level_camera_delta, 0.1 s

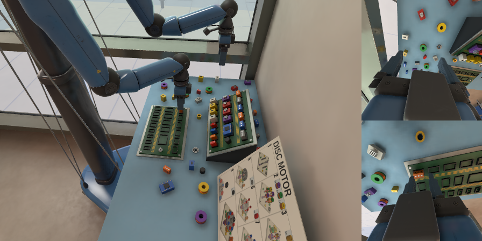R -1 692 784, 0 100 -1, -13 0 -99, 36. L 200 554 977, 0 100 0, -10 0 -99, 94. Base. Camera 761, 0 72 70, 100 0 0

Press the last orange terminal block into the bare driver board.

R495492470500504500500 L500500500 B500500500
